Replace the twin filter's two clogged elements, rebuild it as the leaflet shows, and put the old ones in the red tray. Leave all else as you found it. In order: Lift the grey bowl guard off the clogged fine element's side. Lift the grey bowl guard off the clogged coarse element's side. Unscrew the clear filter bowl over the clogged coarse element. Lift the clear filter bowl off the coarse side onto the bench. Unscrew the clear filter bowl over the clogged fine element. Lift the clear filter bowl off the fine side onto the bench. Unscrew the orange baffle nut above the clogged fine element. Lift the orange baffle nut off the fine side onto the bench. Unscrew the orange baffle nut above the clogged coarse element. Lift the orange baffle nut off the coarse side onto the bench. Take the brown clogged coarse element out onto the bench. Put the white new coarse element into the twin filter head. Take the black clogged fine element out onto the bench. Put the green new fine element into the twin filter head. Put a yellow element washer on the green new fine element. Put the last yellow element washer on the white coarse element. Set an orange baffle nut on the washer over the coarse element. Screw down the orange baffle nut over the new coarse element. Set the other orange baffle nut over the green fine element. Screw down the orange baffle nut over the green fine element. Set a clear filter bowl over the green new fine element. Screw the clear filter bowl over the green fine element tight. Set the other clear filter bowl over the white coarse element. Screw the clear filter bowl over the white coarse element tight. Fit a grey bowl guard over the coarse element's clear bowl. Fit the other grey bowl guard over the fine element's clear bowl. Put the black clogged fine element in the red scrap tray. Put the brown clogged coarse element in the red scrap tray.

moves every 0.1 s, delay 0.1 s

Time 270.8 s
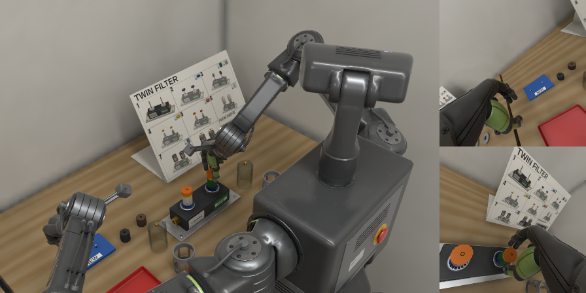C538 R495729508501600500451501587039t514520624i524574625m506574626r490540566l479540559e565642526 L420710425500600500571500430035t515478624i524428625m507428626r490460566l479461560e442663331

R501500501500449501500e553519515 L501498500500500500500
R501500502500451501500
R501499501500457501500
R500499500499462501500
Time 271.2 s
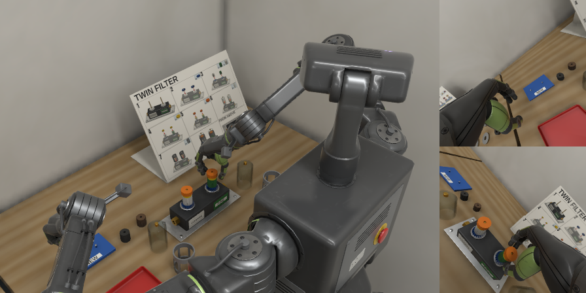C538 R496730508501600501405501531039t514520624i524574625m506574626r490540566l479540559e582644529 L420709426500600500571500430035t515478624i524428625m507428626r490460566l479461560e442663331

R499499501499471501500
R499497502500485501500
hold
L502499500
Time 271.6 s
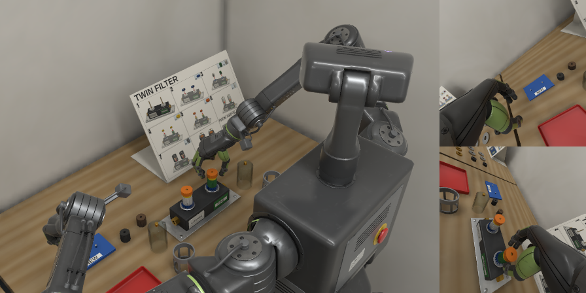C538 R495729508500600500400500497039t515520624i524574625m506574626r490540566l479540559e581638527 L419710425500600500571500430035t515478624i524428625m507428626r490460566l479461560e442663331

hold
hold
Rt500505500i500495500m500495500
Rm500494500
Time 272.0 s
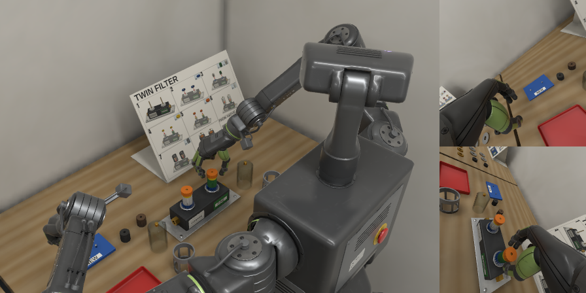C538 R495729508500600500400500497034t515522624i524571626m506572626r490540566l479540559e581638527 L420710425500600500571500430035t515478624i524428625m507428626r490460566l479461560e442663331

Rt500505500i500494500m500494500
Rt500504500i500495500m500495500
Rt501502499i500498499m500498499
Rt501510498i499495499m500495498r500500498l500500498
Rt502518495i499492498m500492497r500500497
R501499500t502521494i499491497m500491496r500500497l500500497
R501499500500502500500t502521494i498489497m500490496r500500497
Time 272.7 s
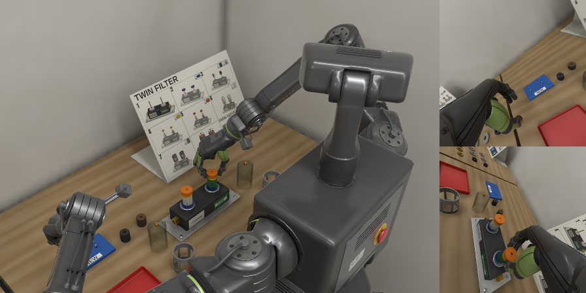C538 R495729508500600500400500498026t515526624i524567625m506567625r490540564l479540558e581639527 L420710425500600500571500430035t515478624i524428625m507428626r490460566l479461560e442663331

R501500499500515500500i498489497r500500497l501501498e508522506
R501500499500530500500r500500497l501501498e512541510
R502499501500541500500t503521494m499490497r500500497l500501498
R502499501500548500500
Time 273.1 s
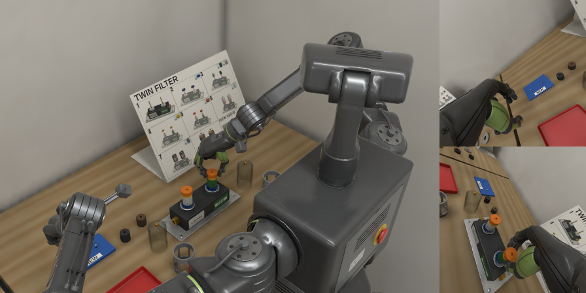C538 R495729508501600499406501534025t515527624i524566625m506567625r490540560l479541554e583650530 L420709425500600500571500430035t515478624i524428625m507428626r490460566l479461560e442663331

R501500501501553500500r500501497l500500498
R501499501501555500500
R501499501500555500500t502519494i499490497m500492497l500501498
R501500501500555500500t501519495i499491498r499501499
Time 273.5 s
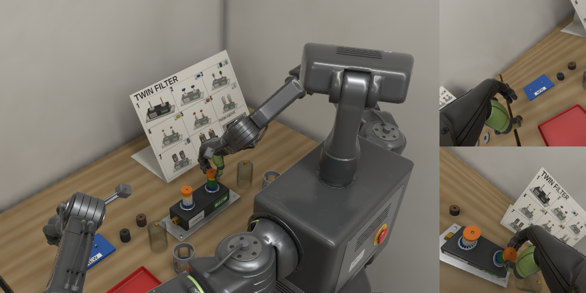C538 R495729508500600500450500586025t515526624i524566625m506566625r490541558l479541552e566655528 L420710425500600500571500430035t515478624i524428625m507428626r490460566l479461560e442663331

R501500501500555500500t502518495r499501499l500501499
R501500500500555499500i498492498l500500499e456498481
R501500500500555499500t503518495i498493498m500493497r500501499e457481477
R501500500500555499500t503517496m500493498e461476475
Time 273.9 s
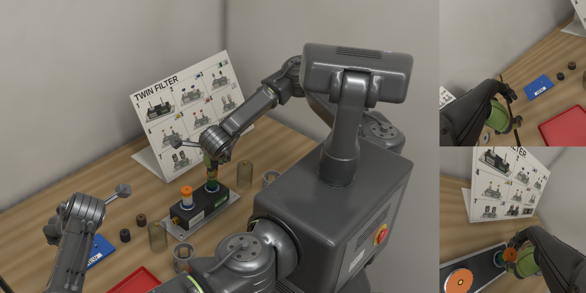C538 R495729508500600500537500593025t514526624i524565625m506566625r490542556l478542551e547655521 L420710425500600500571500430035t515478624i524428625m507428626r490460566l479461560e442663331

R501499500500555500500t503516496i499493498e473488481
R501499500499556500500m500493498
R502500501499556500500r500501500
R501500501499555500500
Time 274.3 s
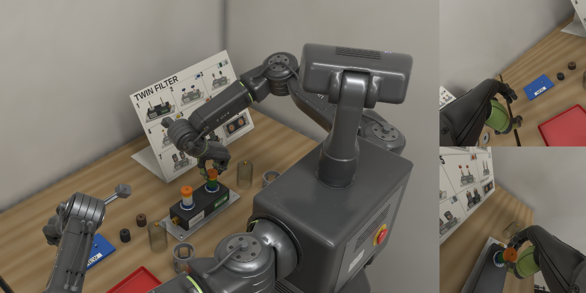C538 R495729508500600500593500536025t514526624i524566625m506567625r490543556l478542551e539655515 L420710425500600500571500430035t515478624i524428625m507428626r490460566l479461560e442663331

R501500500500554500500e497507498
R501500500500555501500t504515496i499493498e501500501
R501499500500555501500
R501499500499556501500t503516496
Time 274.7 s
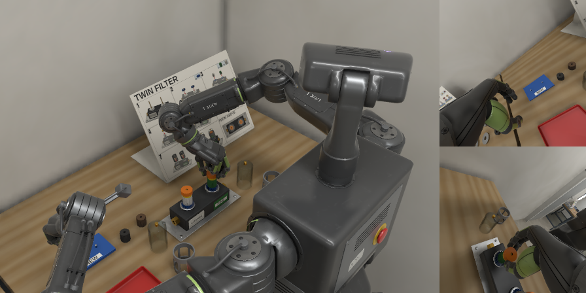C538 R495729508501600501595500467025t515526624i524566625m506567625r490543556l478542551e540657516 L420710425500600500571500430035t515478624i524428625m507428626r490460566l479461560e442663331

R501499501499555501500t502517496i498492498
R501500500500554501500
R501499500500555500500
R501499500500555501500t502516496
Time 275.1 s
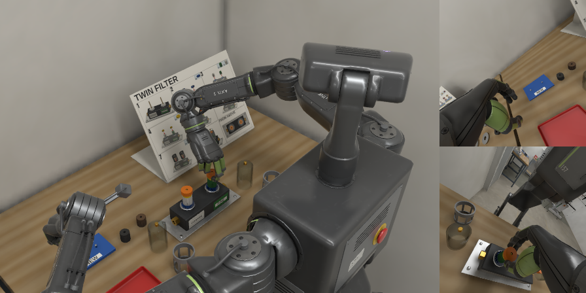C538 R495730508500600501541500409025t515526624i524567625m506567625r490543556l478542551e554659524 L420710425500600500571500430035t515478624i524428625m507428626r490460566l479461560e442663331

R501499500500555501500t502515496
R501499500500555501500
R501499500499548501500i499492498
R501499499499528501500
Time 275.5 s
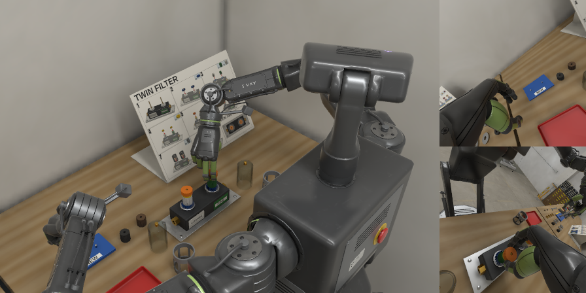C538 R495730508500600501463501407025t515526624i524567625m506567625r490543556l478542551e573657530 L420710425500600500571500430035t515478624i524428625m507428626r490460566l479461560e442663331

hold
Rt502514496i499493498
Rm500494497
Rt501510498i499496499m500496499
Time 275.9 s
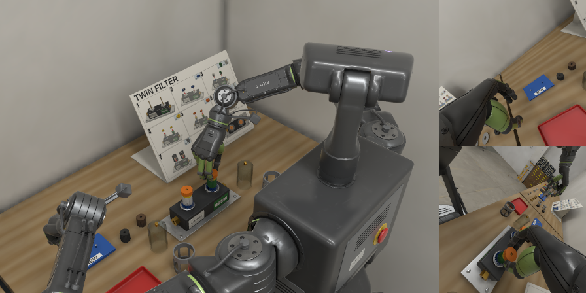C538 R495730508500600500449500414025t515526624i524566625m506566625r490543556l478542551e575656530 L420710425500600500571500430035t515478624i524428625m507428626r490460566l479461560e442663331

R501499500500498500500t500503500i500499500m500499500
R501499500500495500500t500499500i500502500m500502500
R501499500500490500500t500497500i500504500m500504500
R501499500500481500500t500494500i500507500m500507500r500499501l500500501
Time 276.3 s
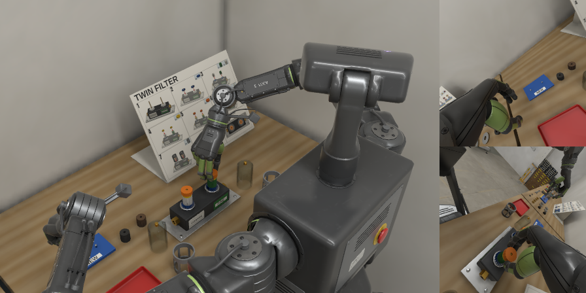C538 R495729508500600500456500410030t515523625i524568625m506569625r490543556l478542551e574657530 L420710425500600500571500430035t515478624i524428625m507428626r490460566l479461560e442663331

R501500500500465500500t500494500m500506500r500498503l500499504
R501500499500452500500t500497500m500503500r500499503l500499503
R501499499501448500500r500498506l501498505
R501499499501447500500t500501500r500499505l500500503
